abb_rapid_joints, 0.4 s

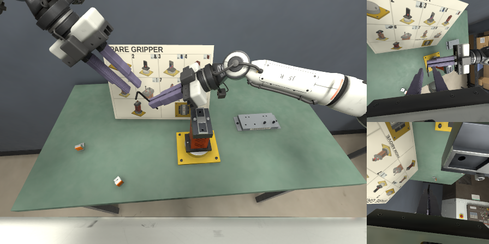R joints 74 31 -85 94 -63 39 -49, 473 93 1002, 0 86 -50, -100 0 -1, 5. L joints 98 53 -87 99 -63 77 -135, 470 145 1075, 0 -50 -87, -1 -87 50, 30. Torso joints 398. Base. Head 0 54. Camera 143 0 1357, 58 0 -81, 0 -100 0
T_ROB_R: MoveAbsJ [74.0,31.4,-84.6,93.8,-63.5,38.6,-48.8], vmax, fine, tool0;
T_ROB_R: g_MoveTo 4.6;
T_ROB_L: MoveAbsJ [98.3,52.6,-87.2,98.6,-63.0,76.6,-134.7], vmax, fine, tool0;
T_ROB_L: g_MoveTo 30.4;
Set_torso [398.1];
Set_base [0.0,0.0,0.0];
Set_head [0.1,54.4];

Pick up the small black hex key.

T_ROB_R: g_MoveTo 0.0;
T_ROB_L: MoveAbsJ [94.4,51.7,-88.4,100.3,-66.1,71.6,-133.7], vmax, fine, tool0;
Set_base [0.1,0.1,0.0];
Set_head [0.1,54.3];
